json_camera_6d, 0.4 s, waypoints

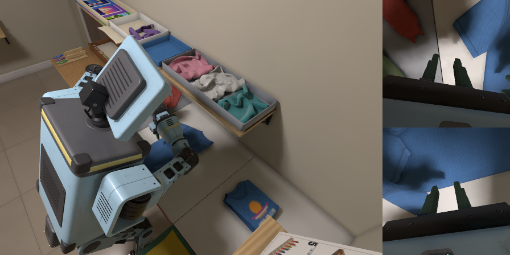R -176 48 1281, -4 64 77, -80 43 -41, 32. L -209 -79 1378, 10 57 81, 37 74 -57, 32. Base. Camera 1831, 3 -66 -75
{"right": {"position": [-0.176, 0.048, 1.281], "rotation": [0.592, 0.635, -0.496, -0.805, 0.433, -0.406], "gripper": 0.032}, "left": {"position": [-0.209, -0.079, 1.378], "rotation": [0.925, -0.353, 0.139, 0.367, 0.739, -0.565], "gripper": 0.032}, "base": [0.000, 0.000, 0.000]}

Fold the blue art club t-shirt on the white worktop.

{"right": {"position": [-0.309, 0.128, 1.232], "rotation": [0.636, 0.595, -0.492, -0.771, 0.462, -0.438], "gripper": 0.032}, "left": {"position": [-0.133, -0.047, 1.391], "rotation": [0.749, -0.619, 0.236, 0.643, 0.593, -0.484], "gripper": 0.032}, "base": [0.000, 0.000, 0.000]}
